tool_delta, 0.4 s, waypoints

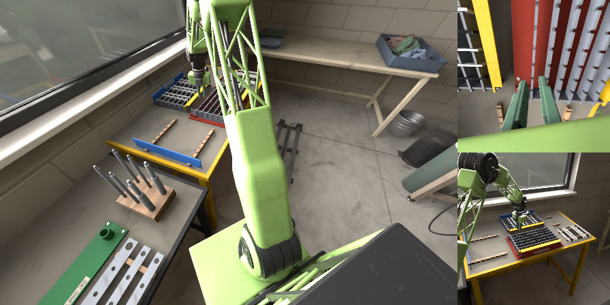R -153 529 878, 0 100 1, 100 0 -7, 19. Base. Camera 627, 0 76 65, 100 0 0

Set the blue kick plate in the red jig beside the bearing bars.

R360459491500499447500 B500500500
